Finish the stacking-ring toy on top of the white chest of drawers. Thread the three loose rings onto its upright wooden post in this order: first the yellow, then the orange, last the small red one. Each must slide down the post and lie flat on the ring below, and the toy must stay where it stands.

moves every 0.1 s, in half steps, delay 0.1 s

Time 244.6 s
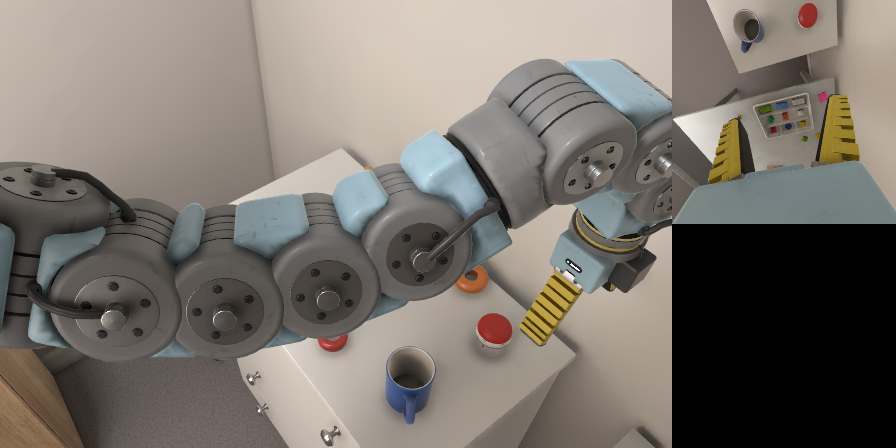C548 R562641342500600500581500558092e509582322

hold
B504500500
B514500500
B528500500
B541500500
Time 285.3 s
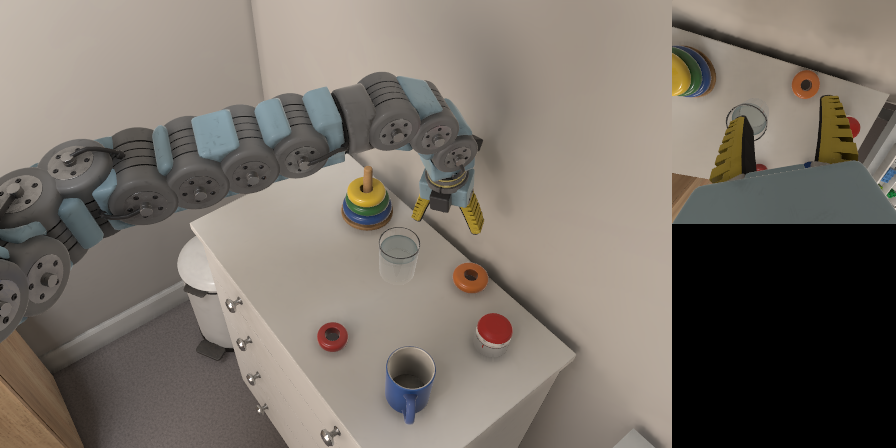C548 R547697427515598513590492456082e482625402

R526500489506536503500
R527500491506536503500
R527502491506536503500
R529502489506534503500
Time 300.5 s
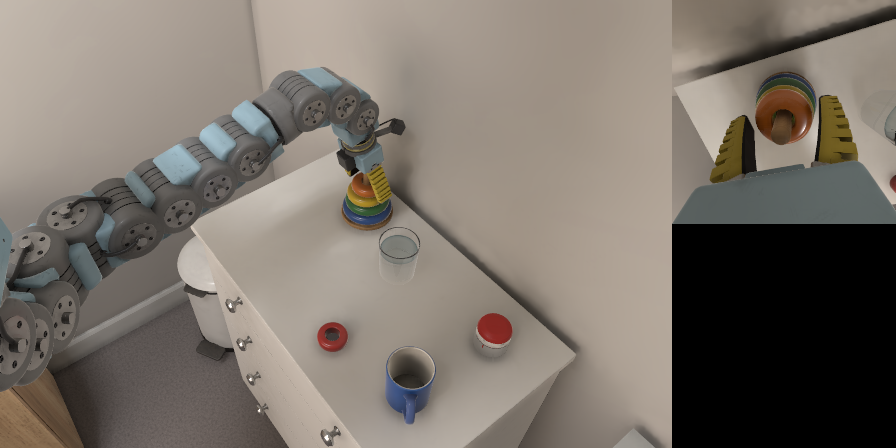C548 R513717472517598512558500419077e457653429

hold
hold
hold
R500498500
R500490500e500494500
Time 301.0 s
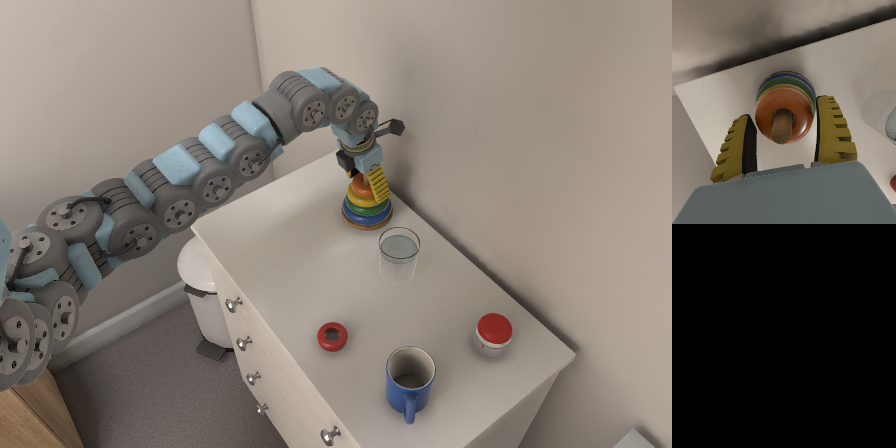C548 R512717471516598512558500419075e456653429

R500476500e501480499
R501462501
R501466501
Re499480499
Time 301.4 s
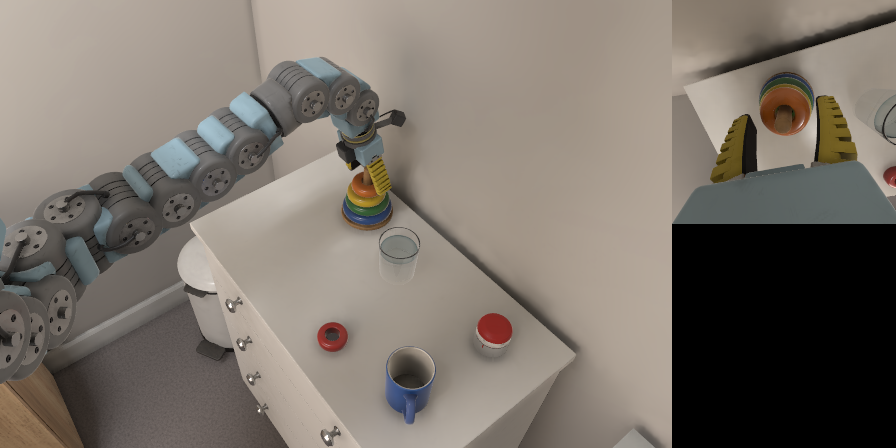C548 R513710472517598512558500419075e457649429

R499500499500500500500e499490501
R499480501e500482497
R500462500e500462500
R499456501e500456500
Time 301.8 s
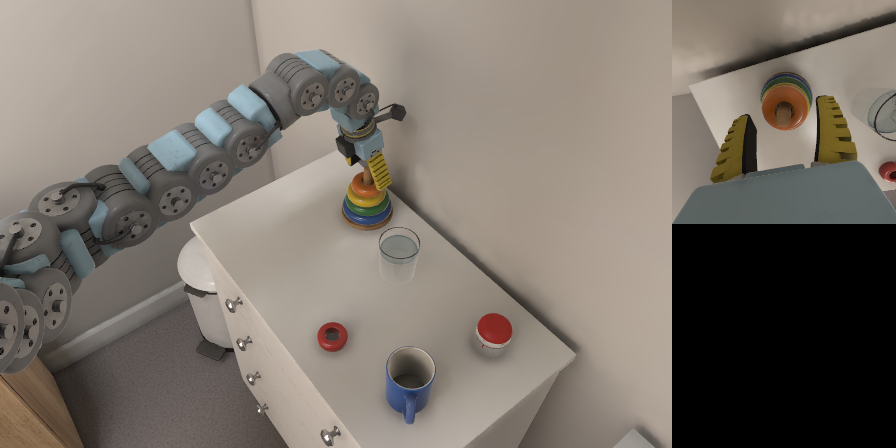C548 R513706471517598512558500419075e457645429

R500456500e500456500
R500456500e500456500
R500462500e500462500
R500466500e500464500
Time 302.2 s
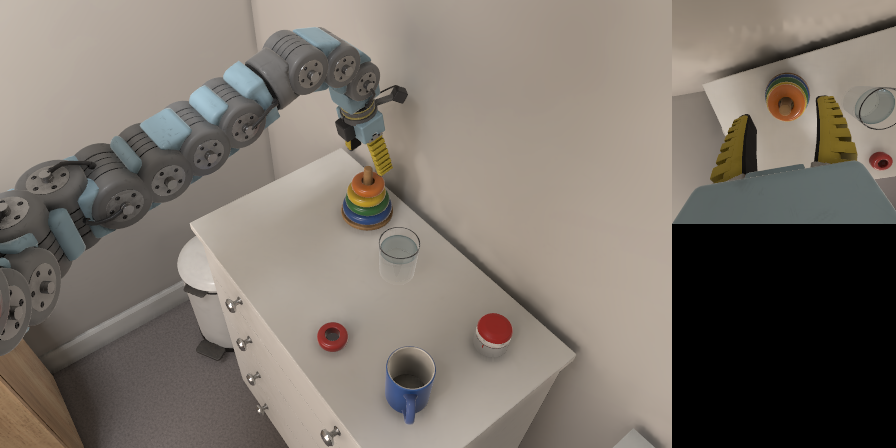C548 R513696472517598512558500419075e456635429

R500472500e501468499
R500482500
Re500492497
hold
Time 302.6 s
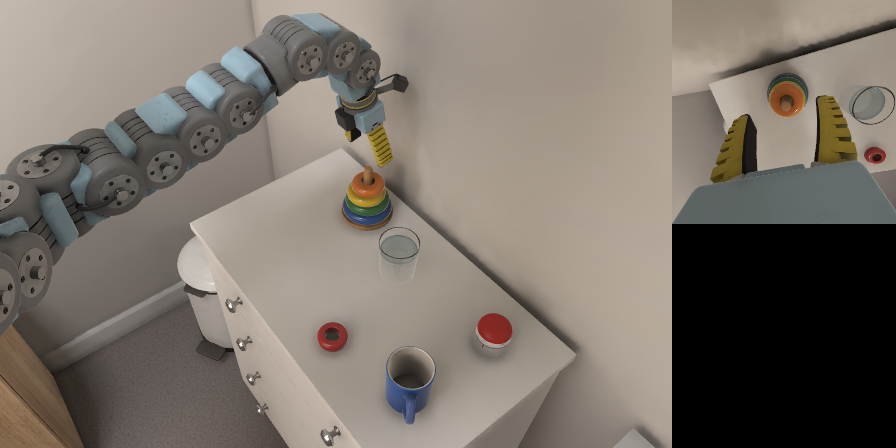C548 R513692472517598512558500419075e456629429

hold
hold
R500500500500500500497
R496504493500500500497
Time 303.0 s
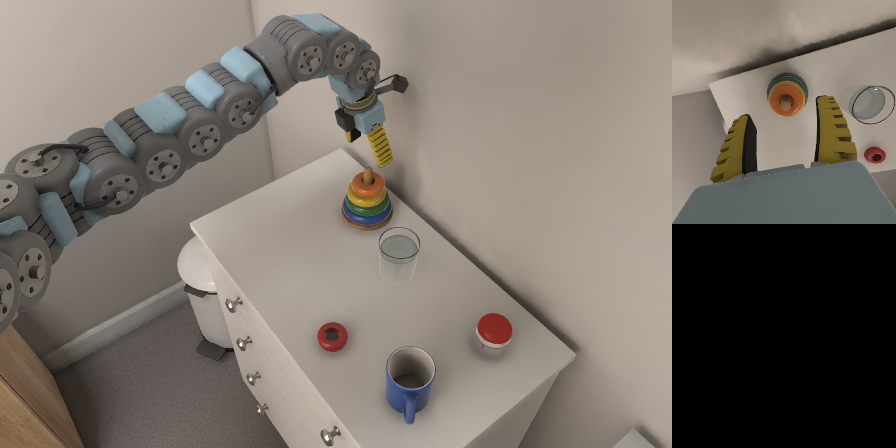C548 R512692472517598512558500419075e456629429

R492506486
R485512478
R479518473
R474526461499500501500
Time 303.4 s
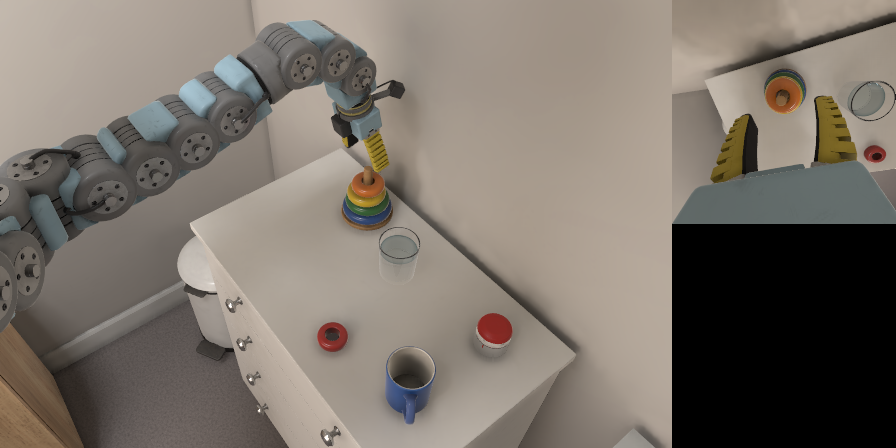C548 R510693468517598513558500419073e454631427

R473526457
R481516471
R489508486
R495504491e497514491
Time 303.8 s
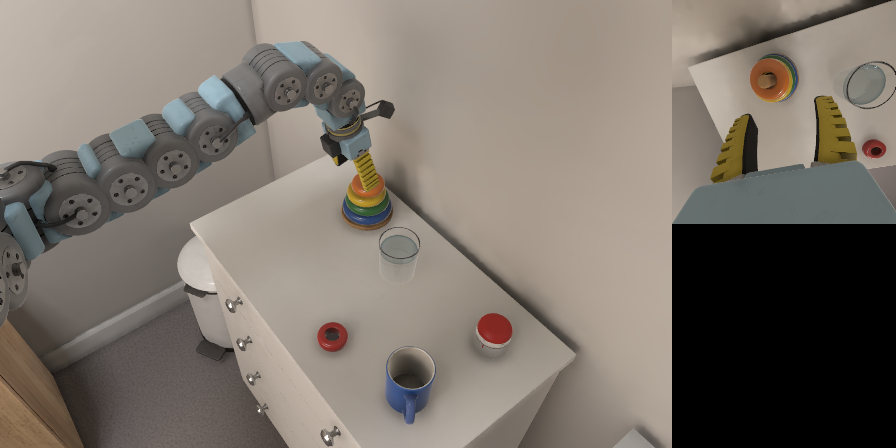C548 R505698460516598512558501419073e447636421

R500500492500502500500e512530480
R504500490e525544468
R497506491500500500500e528550462
R486514491499498501500e522544465
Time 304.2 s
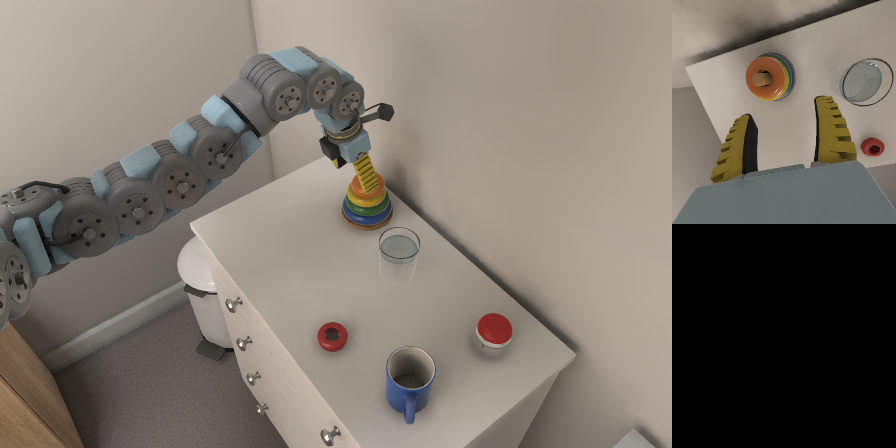C548 R505698459517598512557500418073e449642417

R488512490e518530472
R493508490e513518476
R493506487e519520468
R489512477e529530450
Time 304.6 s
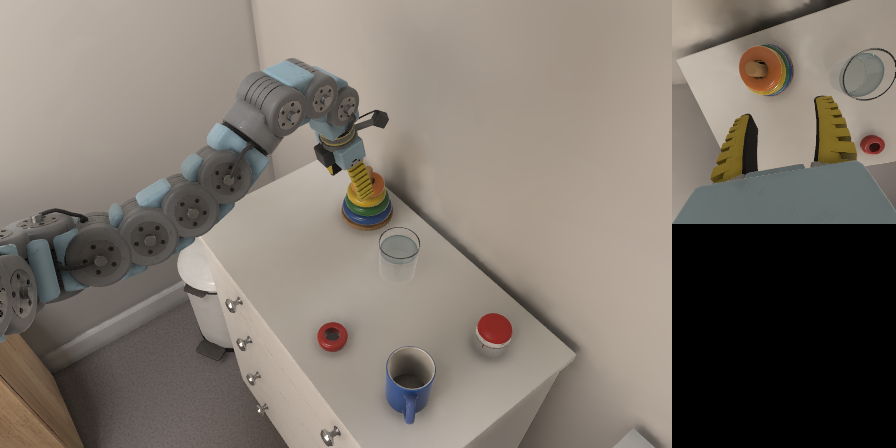C548 R503700457517598512558500419073e453649410

R485520464500500503500e537534437
R484524457e540534429
R486524453500500503500e541534427
R484528446e538534427
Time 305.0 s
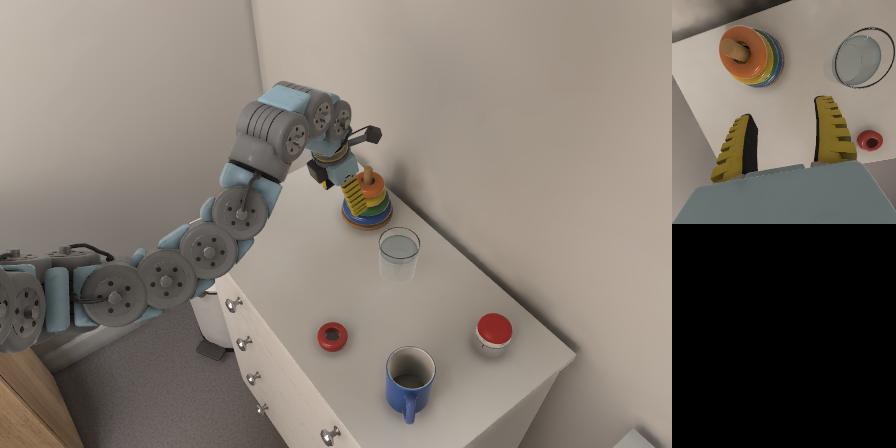C548 R499704449517598511558499419073e460656397

R486528445e529524429
R487526443498500504500e523520434
R487522443e523520437
R487524443
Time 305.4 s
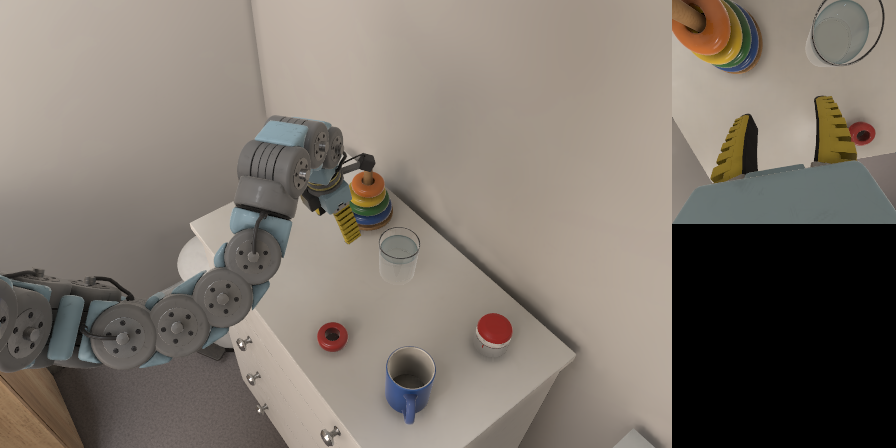C548 R496710437516598510558499419073e466662381

R486524445
R488522447
R493522446498500504500
R494522445
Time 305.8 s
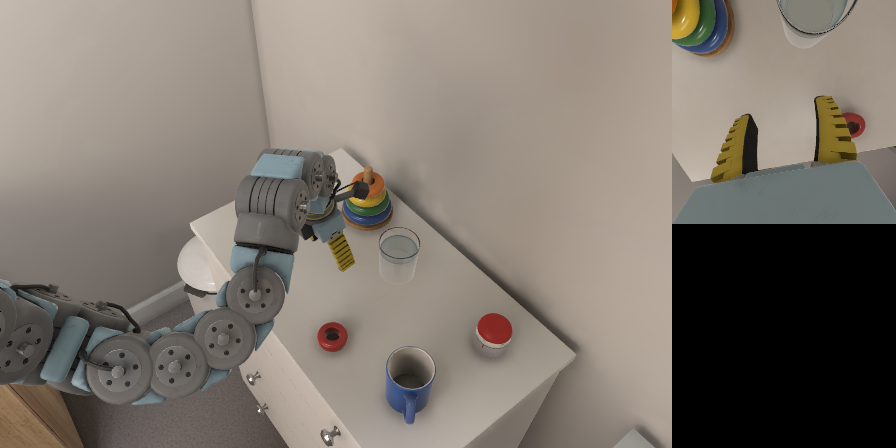C548 R492716423515598510558499419073e468666363

R498520446
R500520442500500503500e501532446
R501520443
R501520443
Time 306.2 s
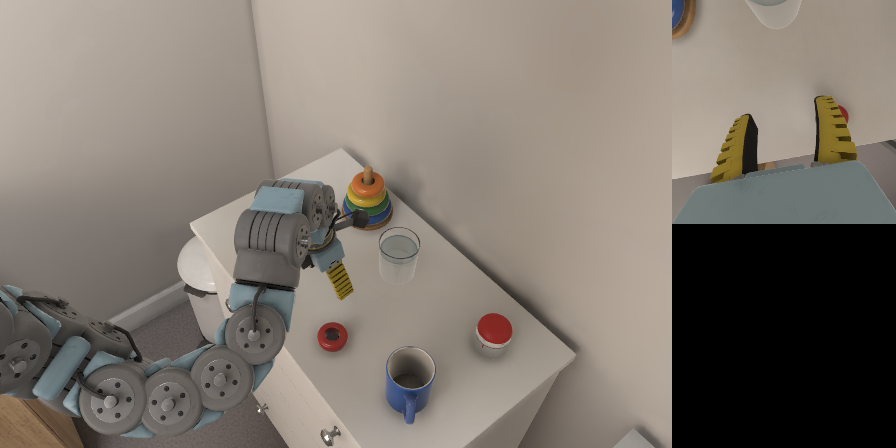C548 R492720412514598510558500419073e469670354

R501518443
R501518443500500503500
R503518448
R504518458e492518463
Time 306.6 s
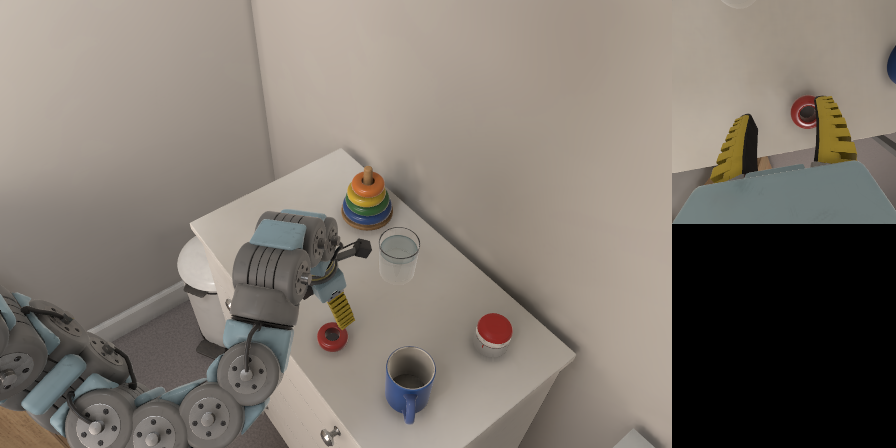C548 R492724399513599510558500419073e468673341

R504518466499500501500e492522474
R502516476
R500514483
R500508489
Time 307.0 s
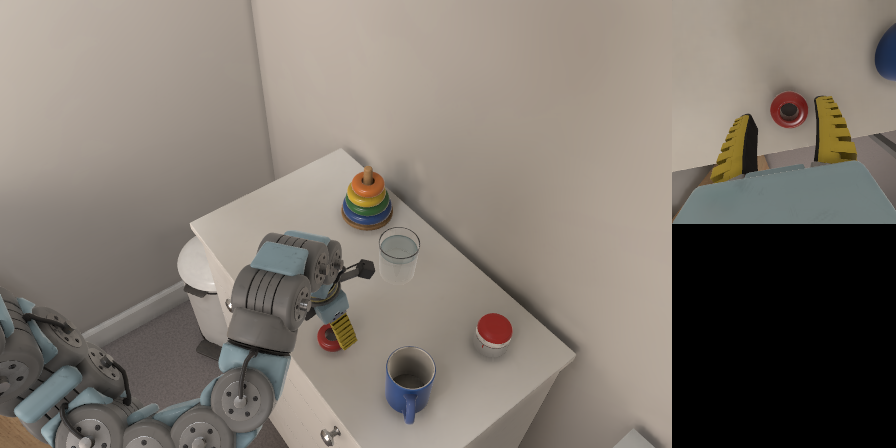C548 R493728392513599509558500419073e466676334

hold
R500500500
hold
hold
R501502501
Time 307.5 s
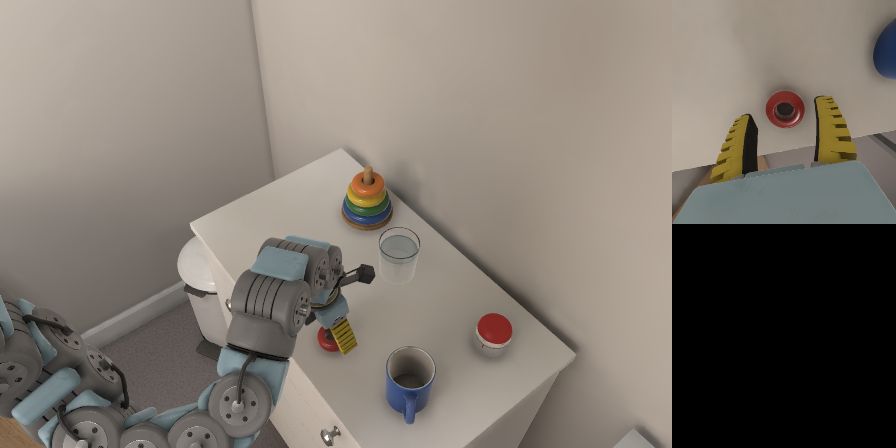C548 R493729391513599509558500419073e466677333

R500506500
R500508500
R500510500
R500510500
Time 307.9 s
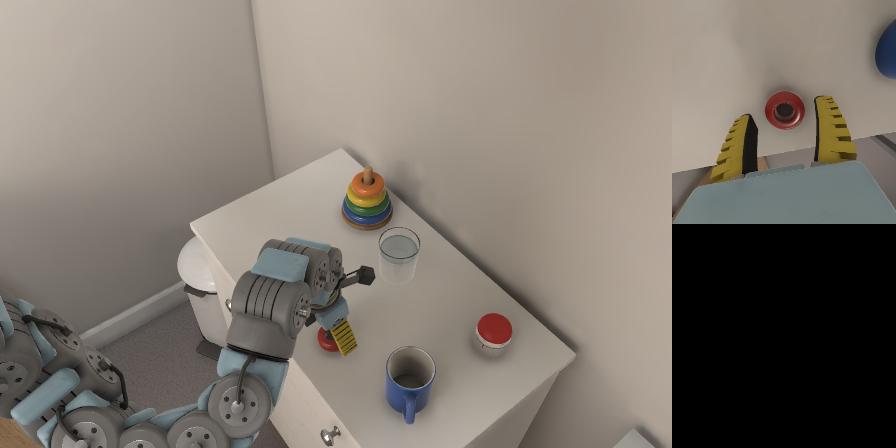C548 R493730391513599509558500419073e465677333

R500510497
R500510497
R501510499
R500510500e496514501
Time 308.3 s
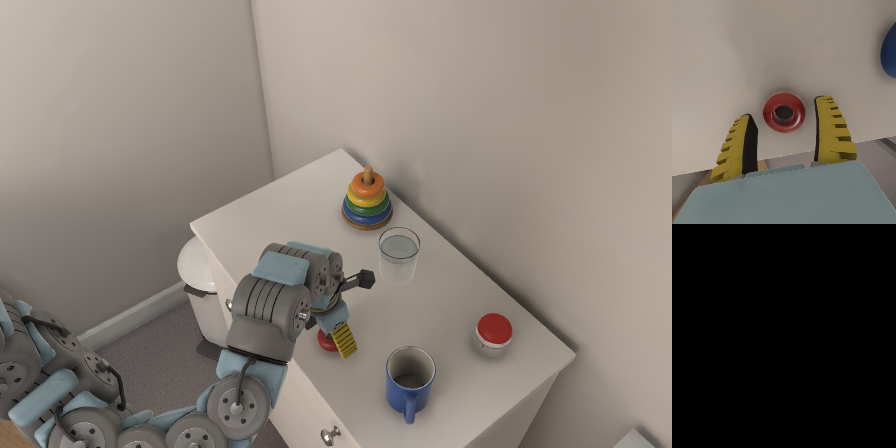C548 R493732391513599509558500419073e465678333

R499512499
R499512499
R501510499
R500508500
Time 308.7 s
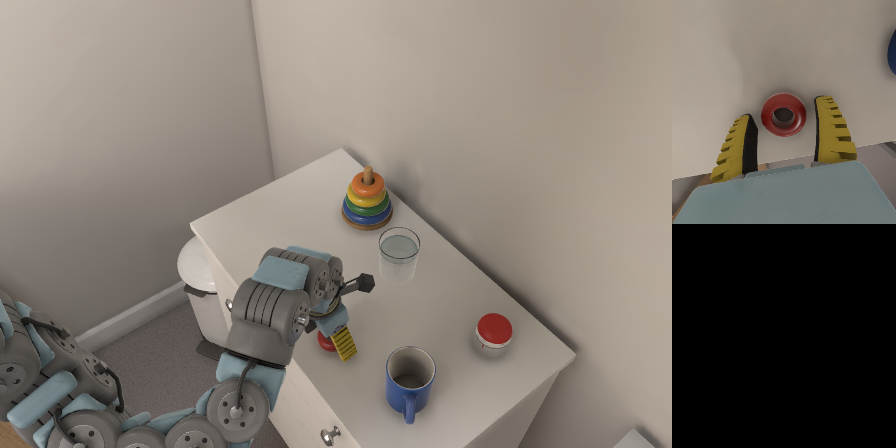C548 R493735391513599509558500419073e464681333

R499508501
R499506501
hold
hold
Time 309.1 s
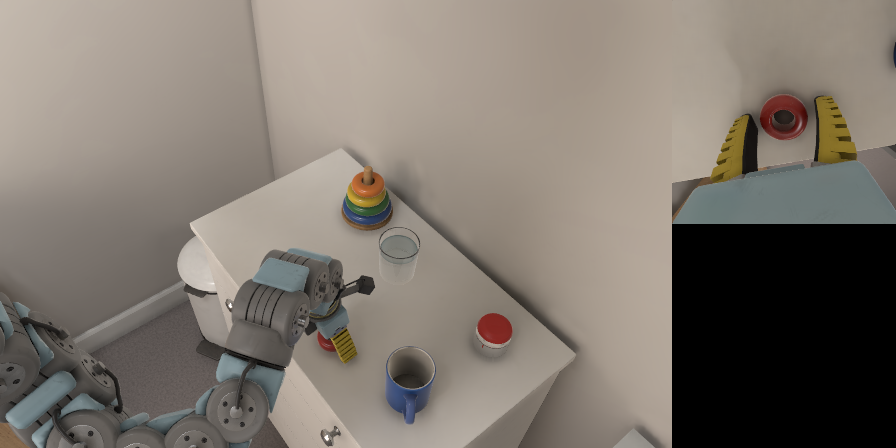C548 R493736391513599509558500419073e463682333

R500500500500500500479
hold
hold
hold
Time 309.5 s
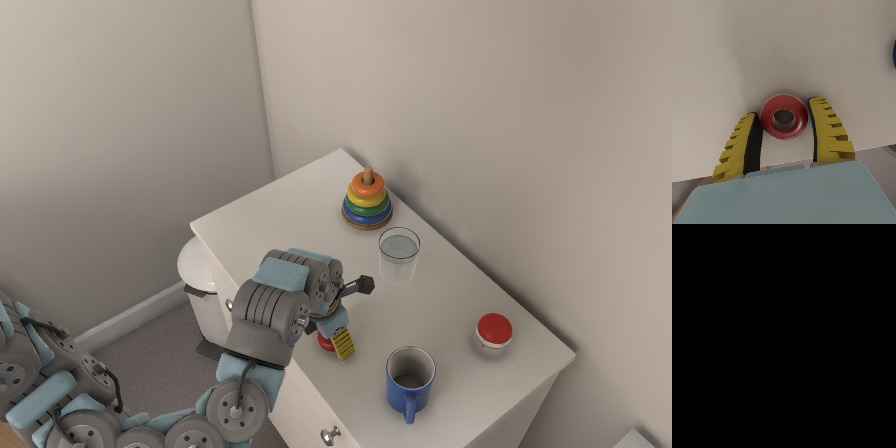C548 R493736391513599509558500419054e463681333

hold
hold
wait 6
R500502500500500500492
hold
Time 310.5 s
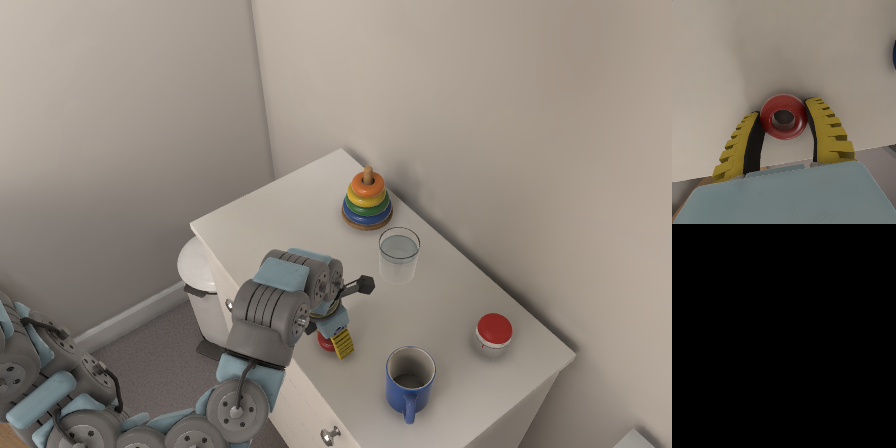C548 R493736391513599509558500419053e464681333

hold
hold
hold
hold
R500494500500500500505
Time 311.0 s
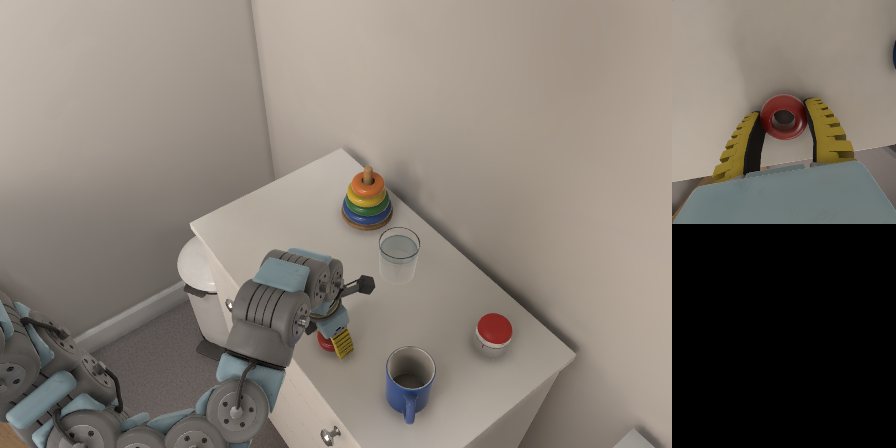C548 R493736391513599509558500419052e464681333

R500486500
R501474504
R500468511
R501466527
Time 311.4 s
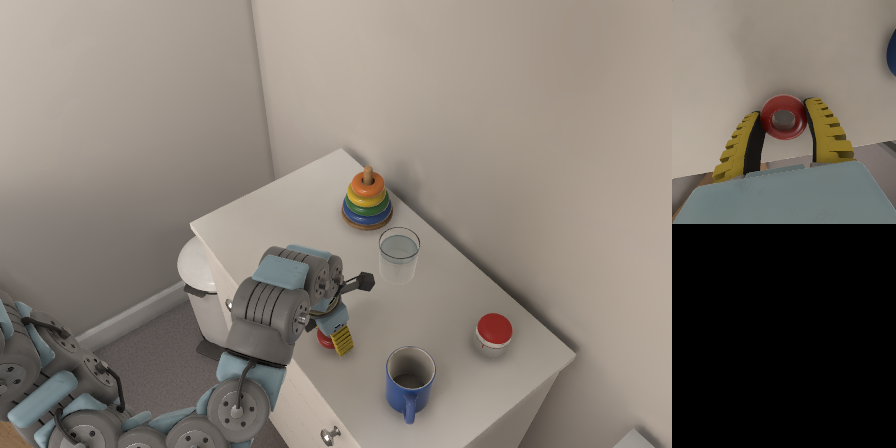C548 R493733391513599510558500419052e464680333

R500466541
R500472550
R497478549
R496478551
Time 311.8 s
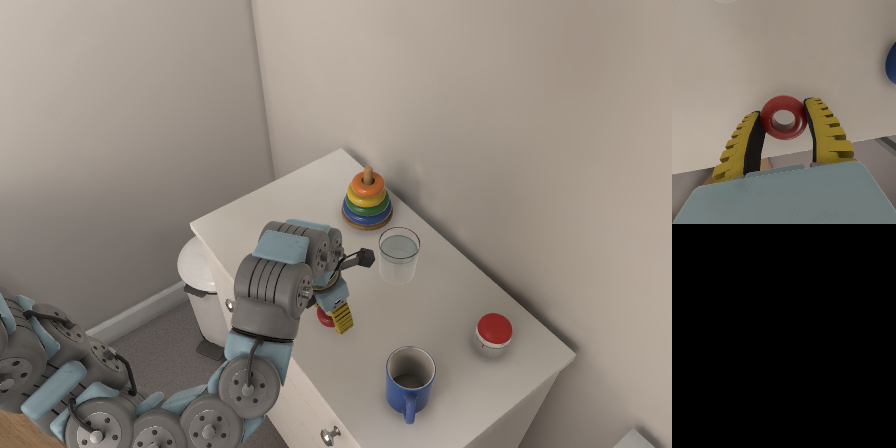C548 R493726399512599510558501419052e467677341

R499476551
R499478551
R497480552
R497480552
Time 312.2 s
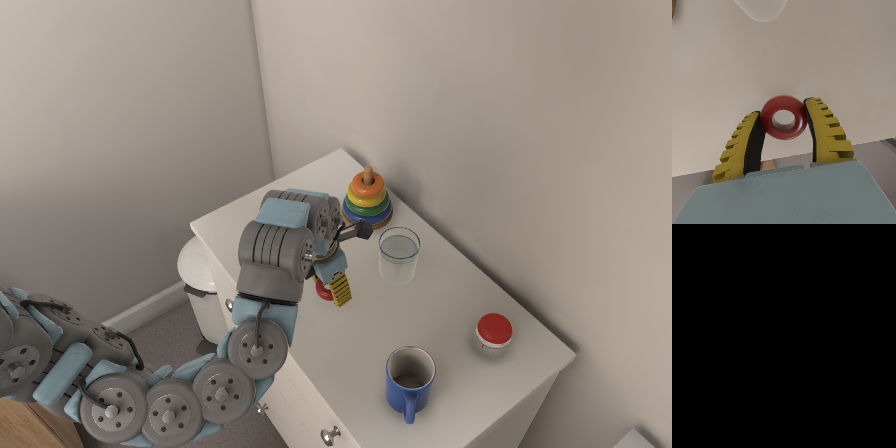C548 R492721411512599509558500419052e469672352

R500480552
R504478551
R507476551
R512476550
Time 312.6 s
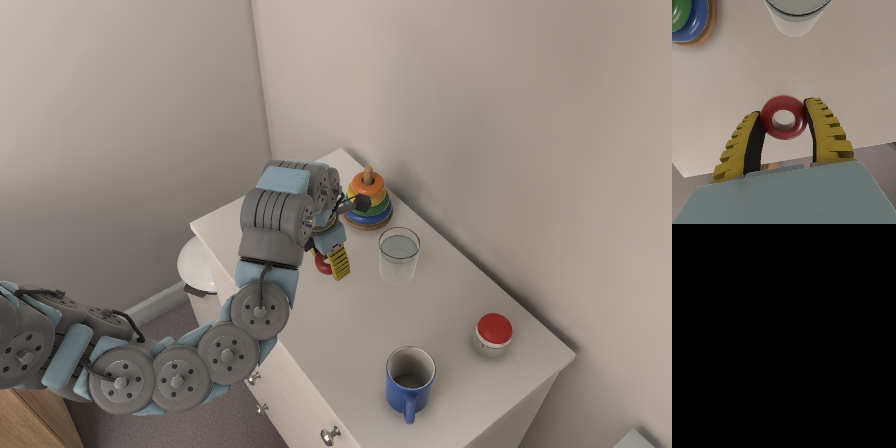C548 R492716422512599509558501419052e469668364

R513476548
R514476547
R516476548
R514476547
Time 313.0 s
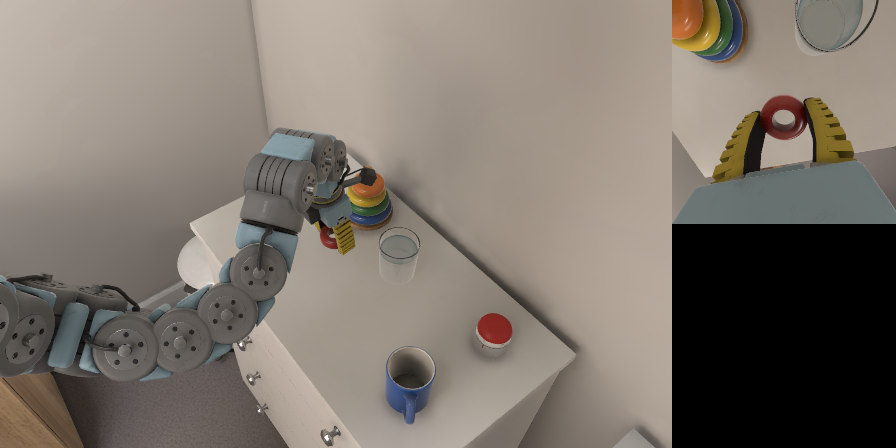C548 R495711433512599509558501419052e468663377

R514476547
R514474547e472470566
R513472548e470470567
R513474546e473474570
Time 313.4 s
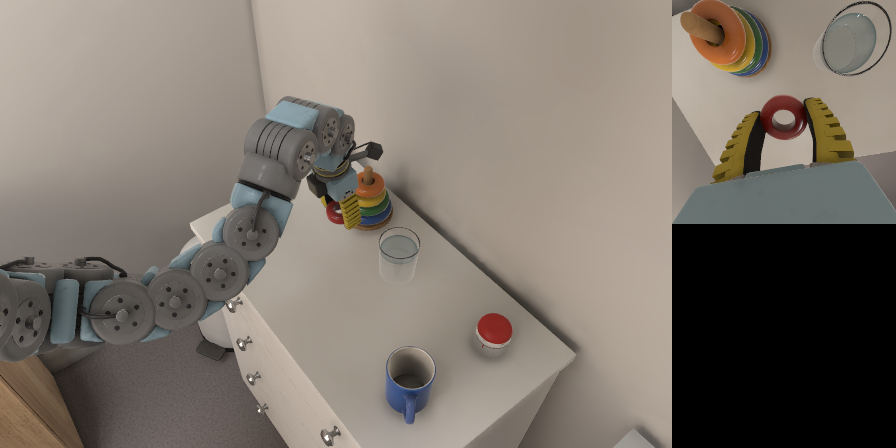C548 R498706444511599510558501419052e463657391

R516476546e479478570
R520480547
R527482543
R530482543500502497500
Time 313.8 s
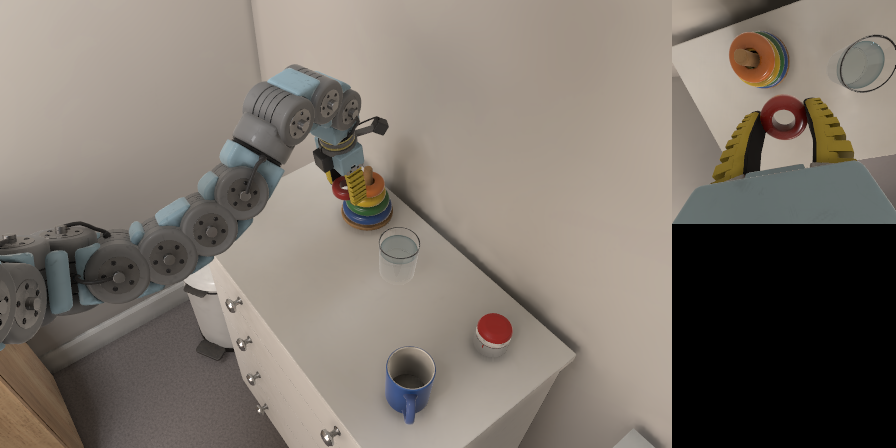C548 R502700456512599509558501419052e459650411

R529486542e489456563
R529486542e493448562
R527492540e497444552
R528496532e503446541
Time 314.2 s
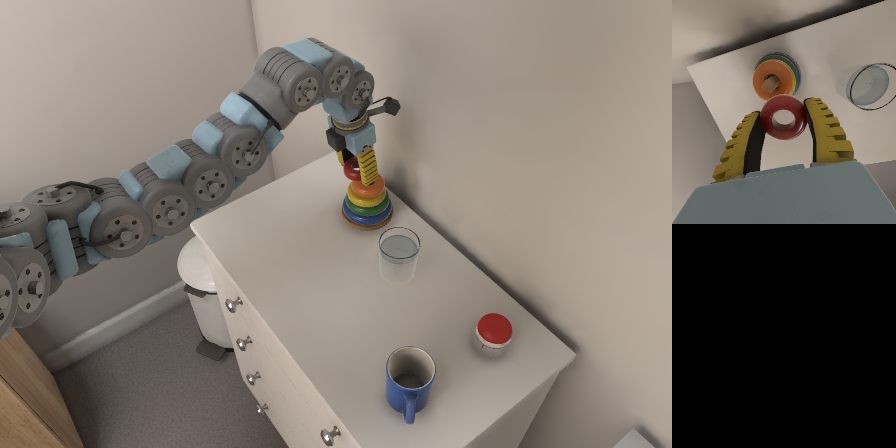C548 R507698465511599509558500418052e457642422

R521500525e506452527
R514504517e508466517
R511504512e510486510
R508502506e506498506
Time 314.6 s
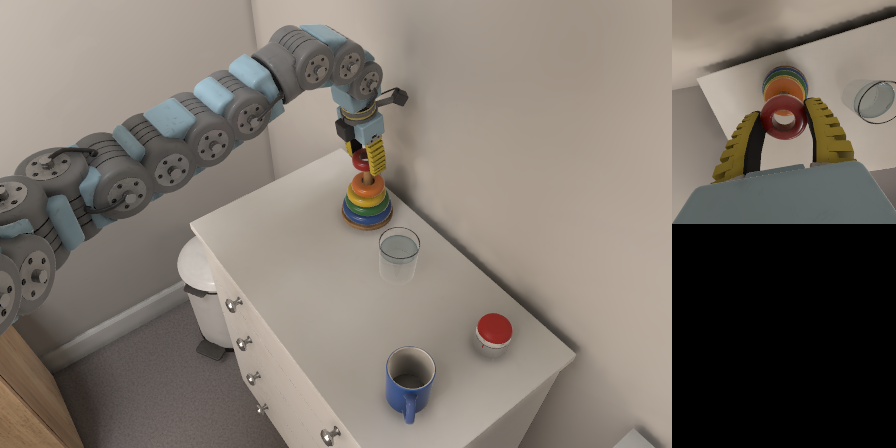C548 R512698471512599509558500418052e459631429

Re501498501
R501500501
hold
hold
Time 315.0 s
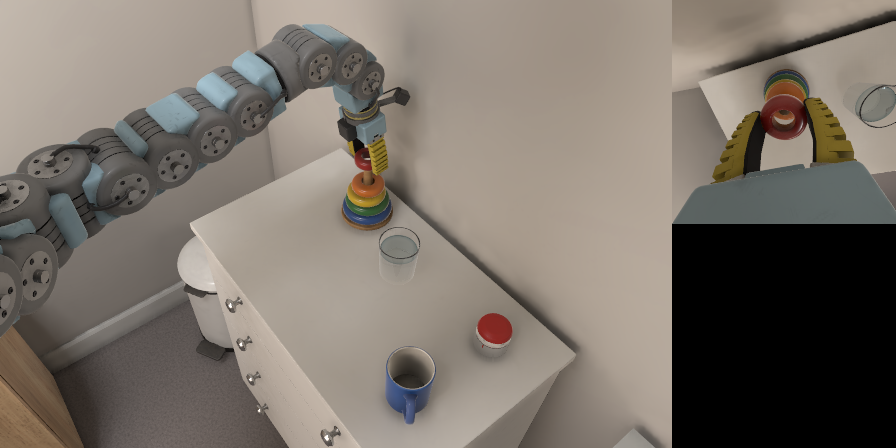C548 R512699472513599509558500418052e460631430

R500502500
R501504501
R504508502
R504510502
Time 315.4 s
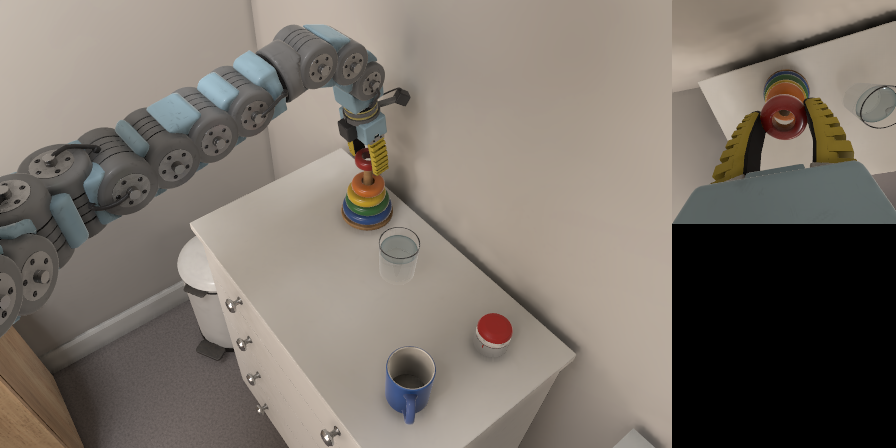C548 R513699472513599509558500418052e460631430

R503510500
R500510500
R500510500
R500508500
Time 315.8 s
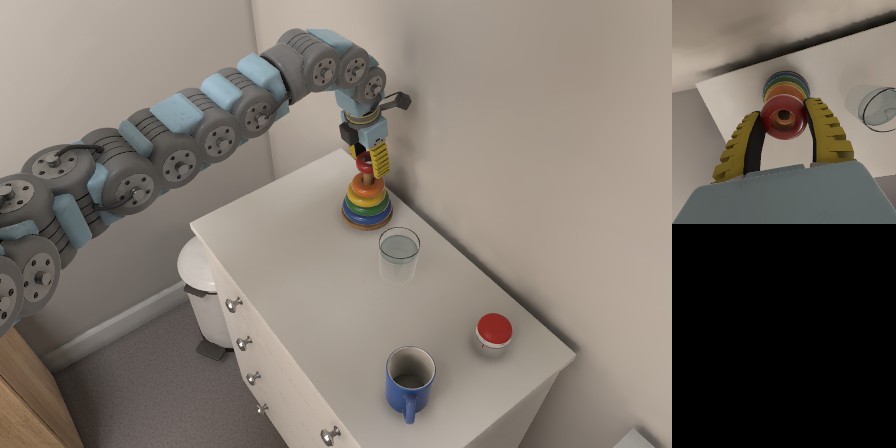C548 R513702472513599509558500418052e461632430

R500510500
R500510500
R500510500
R501510501
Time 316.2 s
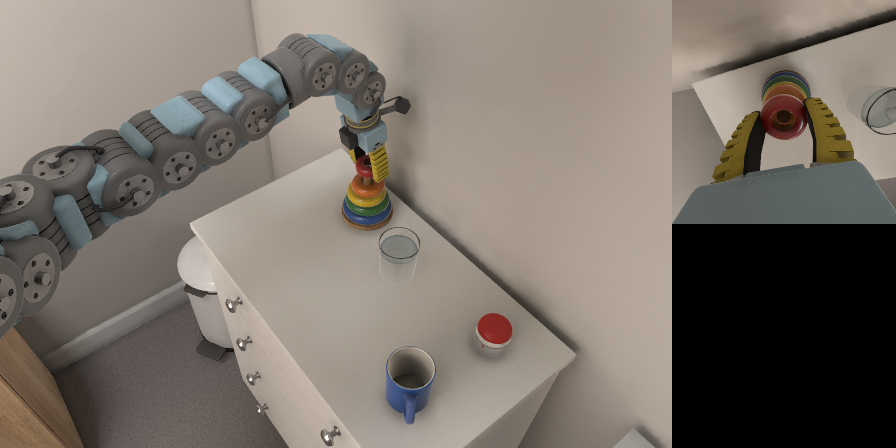C548 R513704472513599509558500418052e461633430

R500512500
R500512500
R499512499
R500510500
